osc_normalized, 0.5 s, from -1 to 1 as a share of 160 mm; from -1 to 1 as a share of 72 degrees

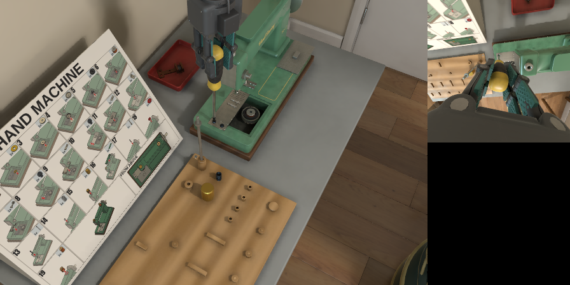R 910 24 240, 0 3 -100, -60 -80 -2, 27. Base. Camera 727 605 840, 17 -54 -82, -96 -29 -1

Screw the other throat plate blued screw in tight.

[0.004, 0.024, 0.053, -0.001, -0.004, 0.403, 1.00, 0.000, 0.000, 0.000]
